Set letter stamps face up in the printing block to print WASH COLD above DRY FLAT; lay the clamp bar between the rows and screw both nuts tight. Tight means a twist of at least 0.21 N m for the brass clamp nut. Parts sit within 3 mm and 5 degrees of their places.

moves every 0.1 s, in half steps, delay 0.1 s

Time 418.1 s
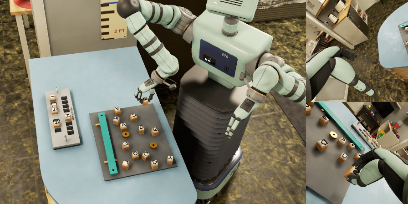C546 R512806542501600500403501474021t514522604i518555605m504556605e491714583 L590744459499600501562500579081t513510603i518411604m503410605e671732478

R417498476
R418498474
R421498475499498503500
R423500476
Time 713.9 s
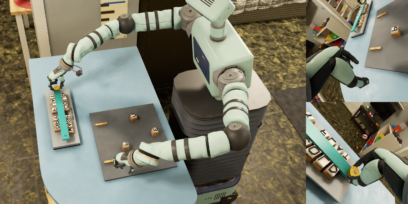C546 R413815562499600499406499466013t510521605i514558606m505537559e488764625 L497802449500600501591500458027t512488604i513433605m505464562e588738444

Rt502496499i499505499
Rt496497499i504503499
Rt488501500i511500500
Rt483505500i516495500
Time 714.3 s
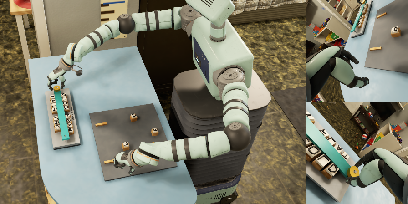C546 R413815562499600499406499466019t513517605i513562605m505537559e488764625 L497802449500600501591501458027t512488604i513433605m505464562e588738444

Rt485508499i514493500
Rt493509499i507491499
Rt502511500i499490499
Rt507511500i494489498
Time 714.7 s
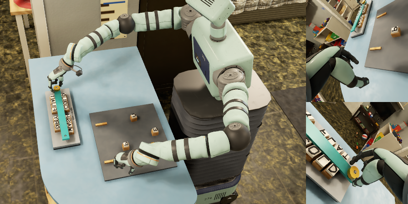C546 R413815562499600499406499466010t496523604i529556605m505537559e488764625 L497802449500600501591500458027t512488604i513433605m505464562e588738444

Rt509508501
hold
Rt509506500i496495499
Rt509506500i495495499
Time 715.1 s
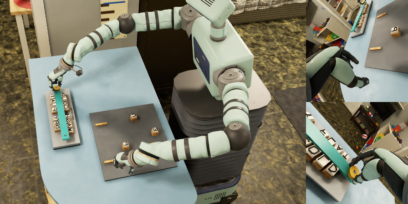C546 R413815562499600499406499466005t498526605i526551605m505537559e488764625 L497802449500600501591501458027t512488604i513433605m505464562e588738444

Rt510506499i495495498
Rt510506499i494495498
Rt511506499i495495498
Ri495495498
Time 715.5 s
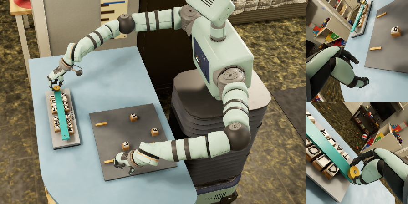C546 R413815562499600499406499466008t500524605i523554605m505537559e488764625 L497802449500600501591500458027t512488604i513433605m505464562e588738444

Rt510507499i495495498
Rt504499500i498503500
Rt502497500i500505500
Rt500496500i501506500
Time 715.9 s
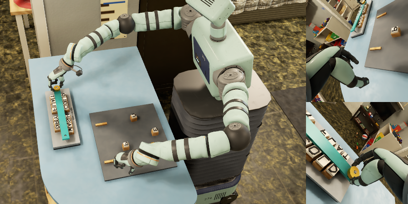C546 R413815562499600499406499466013t504522605i520557605m505537559e488764625 L497802449500600501591501458027t512488604i513433605m505464562e588738444

Rt499498500i503503500
Rt495500500i505500500
Rt492504500i508496500
Rt492506499i508494500
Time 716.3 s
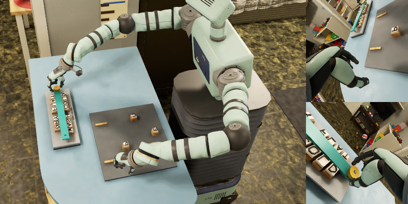C546 R413815562499600499406499466017t502519605i524561605m505537559e488764625 L497802449500600501591500458027t512488604i513433605m505464562e588738444

Rt495507499i504494500
Rt501508500i499492499
Rt507510500i495490498
Rt509510500i494490498
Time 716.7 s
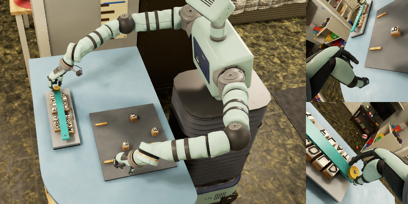C546 R413815562499600499406499466007t495525604i529554605m505537559e488764625 L497802449500600501591501458027t512488604i513433605m505464562e588738444

Rt509507501i495494499
hold
Rt509506500
Rt509506500i496495498
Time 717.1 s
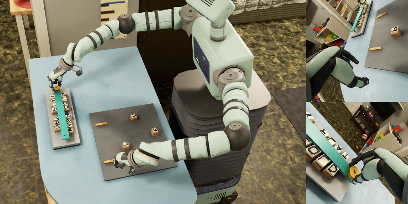C546 R413815562499600499406499466005t498526605i526551606m505537559e488764625 L497802449500600501591501458027t512488604i513433605m505464562e588738444

Ri496495498
hold
Rt508505500i496495498
Rt508505499i496495498
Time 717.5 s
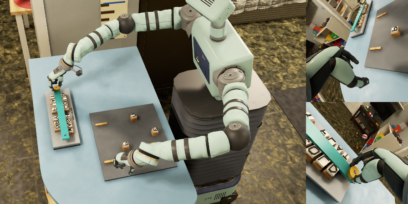C546 R413815562499600499406499466005t501526605i525552605m505537559e488764625 L497802449500600501591500458027t512488604i513433605m505464562e588738444

hold
Rt499498500i501503500
Rt497496500i503505500
Ri504505500
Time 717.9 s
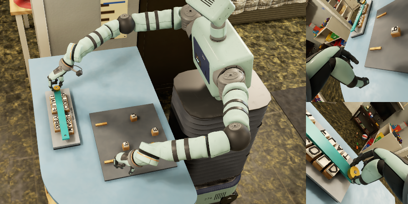C546 R413815562499600499406499466008t501524605i524554605m505537559e488764625 L497802449500600501591501458027t512488604i513433605m505464562e588738444

Rt497498500i504502500
Rt496501500i504499500
Rt496503499i503498500
Rt497504499i501497500
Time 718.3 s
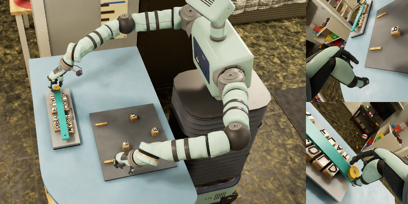C546 R413815562499600499406499466012t497522605i529557605m505537559e488764625 L497802449500600501591500458027t512488604i513433605m505464562e588738444

Rt501505500i499495500
Rt506507501i496492499
Rt509510500i494490498
Rt510507500i495493498
